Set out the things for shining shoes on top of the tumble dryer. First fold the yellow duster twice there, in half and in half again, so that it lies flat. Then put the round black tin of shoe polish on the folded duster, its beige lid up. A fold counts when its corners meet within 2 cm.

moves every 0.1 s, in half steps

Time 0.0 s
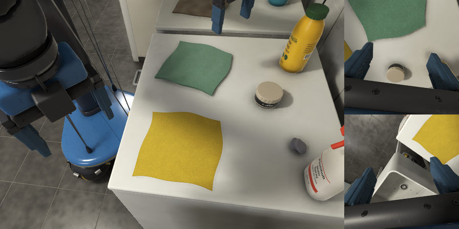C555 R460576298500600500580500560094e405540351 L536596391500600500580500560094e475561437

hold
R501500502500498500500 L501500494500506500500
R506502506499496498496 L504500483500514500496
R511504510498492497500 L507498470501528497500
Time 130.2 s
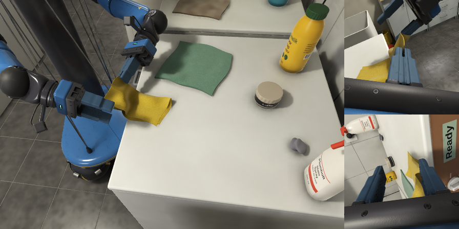C555 R456622339592534483467594511061e347614406 L459621367461518410422545543002e427612477

R502514518492502472500
R507508526494502483500
R512504533
R514500536
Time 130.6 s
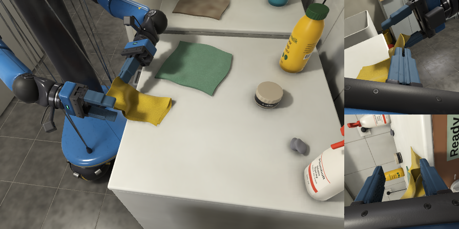C555 R457625343596521481480598507061e342613409 L459621367461518410422545543002e427612477

R513498532
R507498519
hold
R500500500
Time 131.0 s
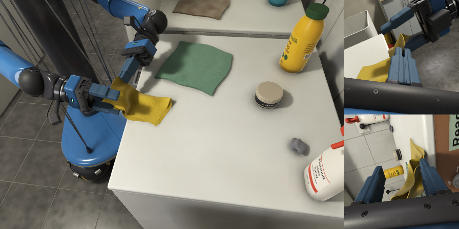C555 R459624348596521481480598507061e340613409 L459621367461518410422545543002e427612477

hold
hold
R506494498
R511486498
R504480500
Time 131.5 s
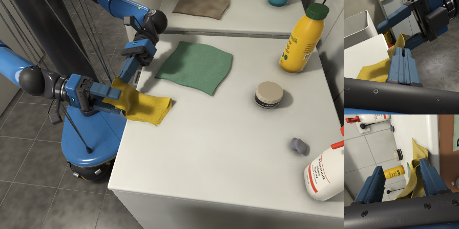C555 R460623348596521481480598507061e341613409 L459621367461518410422545543002e427612477

R495478503
R489480505
R484482505
R483486506
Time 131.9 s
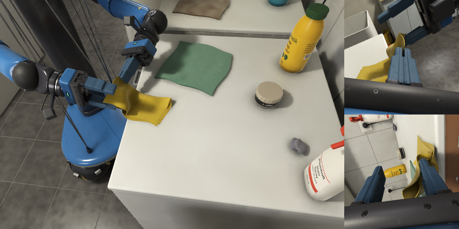C555 R457618349596521481480598507061e339612410 L459621367461518410422545543002e427612477

R483488506
R483490506
R484490505
R490494504
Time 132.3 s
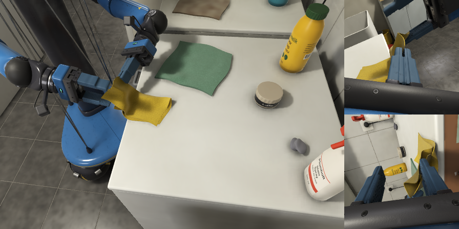C555 R454616350596521481480598507061e337611413 L459621367461518410422545543002e427612477

hold
hold
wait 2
R483506506499500498487
R464514511501500497472
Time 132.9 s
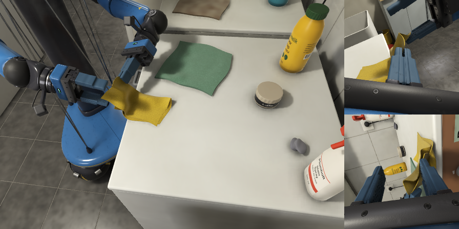C555 R451617351596520481481598507061e336611414 L459621366461518410422545543002e427612477

R455520515501500497500
R456528514498500497466
R472544508
R489558502500500500479
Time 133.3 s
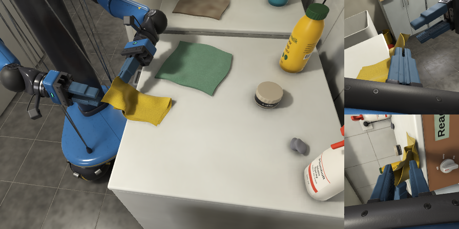C555 R444625353596518481483598506023e331608421 L459621367461518410422545543002e427612477

R502558496
R515548493
R530530488500500500500
R540508484
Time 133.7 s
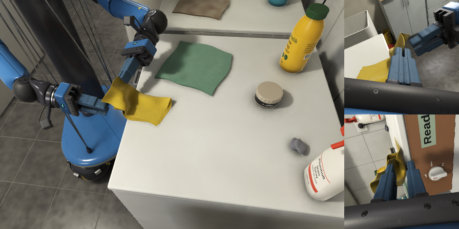C555 R448634351596518481483598506022e334610418 L459621367461518410422545543002e427612477

R533490488
R521480492
R517478494
R517486494
